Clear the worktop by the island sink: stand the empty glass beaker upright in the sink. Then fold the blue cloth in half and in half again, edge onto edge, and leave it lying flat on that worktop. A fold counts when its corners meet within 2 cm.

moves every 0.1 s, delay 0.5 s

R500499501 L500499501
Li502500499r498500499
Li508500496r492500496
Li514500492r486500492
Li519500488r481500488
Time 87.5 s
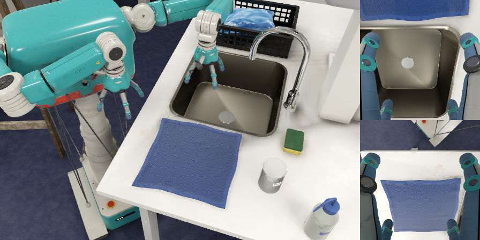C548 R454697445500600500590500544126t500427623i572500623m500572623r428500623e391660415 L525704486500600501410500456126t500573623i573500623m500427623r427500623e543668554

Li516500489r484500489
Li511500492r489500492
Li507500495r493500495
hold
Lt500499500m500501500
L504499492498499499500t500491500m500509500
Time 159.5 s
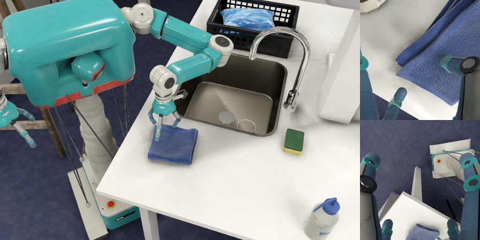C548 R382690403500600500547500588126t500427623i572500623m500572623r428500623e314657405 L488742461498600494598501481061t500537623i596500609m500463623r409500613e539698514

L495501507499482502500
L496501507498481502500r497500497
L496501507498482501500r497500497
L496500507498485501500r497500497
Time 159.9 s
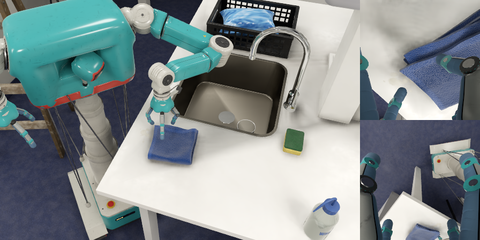C548 R382690403500600500547500588126t500427623i572500623m500572623r428500623e314657405 L486743463498599490600503509061t500537623i596500609m500463623r410500614e539701516

L496500505499487501500r498500498e495518503
L498500503499492501500e493520503
hold
Lr496500496
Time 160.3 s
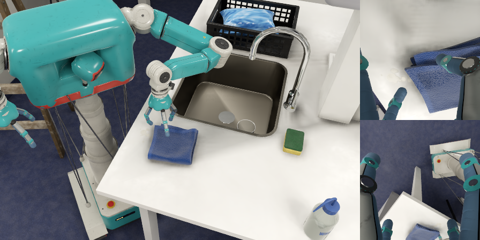C548 R382690403500600500547500588126t500427623i572500623m500572623r428500623e314657405 L484743466499599487594505533061t500537623i596500609m500463623r407500611e539703518

hold
Lt500504500m500496500
L501499497501498498500t500512500m500488500e491515494
L502501494502495497500t500512500e482529490
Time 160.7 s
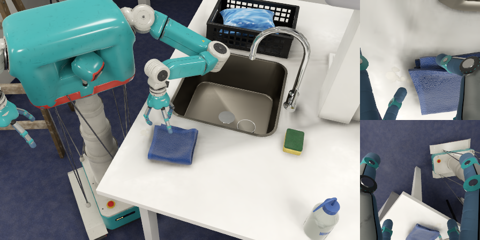C548 R382690403500600500547500588126t500427623i572500623m500572623r428500623e314657405 L483744467500599486588507547061t500537623i596500609m500463623r408500612e537709519

L502503493503493497500e480529490
L502503494503493497500e483522490
L501506495502495497500e488514493
L500509497501497498500e493509498
L500510499
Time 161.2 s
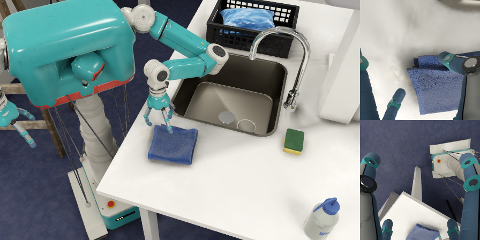C548 R382690403500600500547500588126t500427623i572500623m500572623r428500623e314657405 L484744466502599487587504550078t500546623i596500609m500455624r408500612e533715517

L500511501
L500512501
L500511501
L500506501
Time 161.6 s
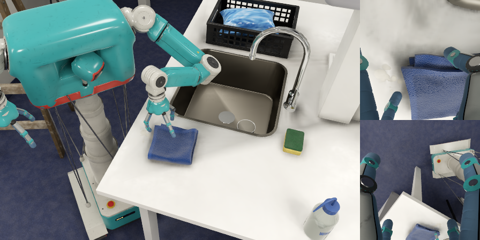C548 R382690403500600500547500588126t500427623i572500623m500572623r428500623e314657405 L484747463507599491583499556085t500550623i596500609m500451623r408500612e528722514

hold
hold
L499499500
Lt500495500m500504500
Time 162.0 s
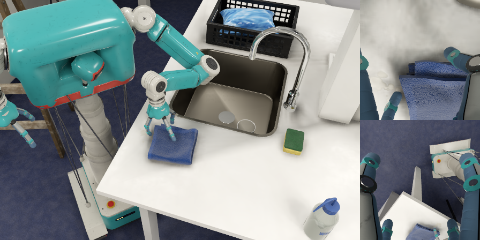C548 R382690403500600500547500588126t500427623i572500623m500572623r428500623e314657405 L485753463507599491583499556085t500550623i596500609m500451623r408500612e528724517

L500500500t500487500m500512500
hold
L500500501t500488500m500512500
Lt500495500m500512500
Lt500495500m500505500
Lt500496500m500505500
